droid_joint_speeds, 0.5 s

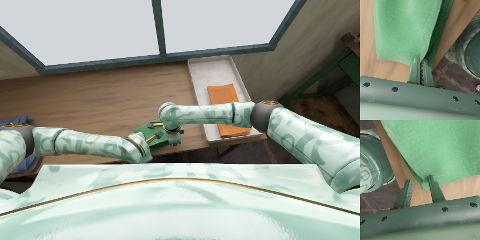R joints 54 7 -94 90 86 -100 17, 303 27 799, -9 -2 -100, 98 18 -9, 34. L joints 45 40 -100 127 52 -107 63, 263 152 812, 27 7 -96, -88 -38 -28, 3. Torso joints 390. Base. Head 0 64. Camera 110 0 1405, 44 0 -90, 0 -100 0

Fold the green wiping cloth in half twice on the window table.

[0.00, 0.00, 0.00, 0.00, 0.00, 0.00, 0.00, 0.69, -0.20, -0.11, -0.10, -0.01, -0.31, -0.43, 0.31, 1.00, 0.000, 0.000, 0.000, 0.000, 0.00, 0.00]
